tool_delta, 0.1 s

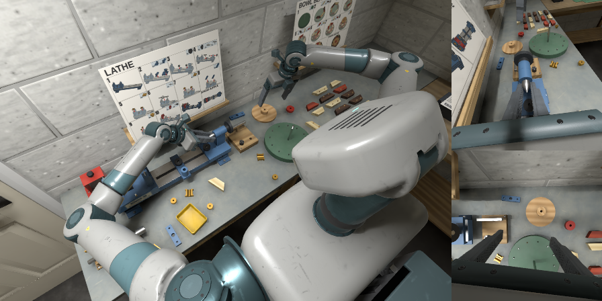R 221 724 793, -12 98 17, 90 4 42, 116. L -56 780 619, 63 64 44, 57 0 -82, 19. Base. Camera 926, 1 82 58, 100 -1 0

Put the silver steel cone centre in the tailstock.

R500500500 L502501503500500500481 B500500500
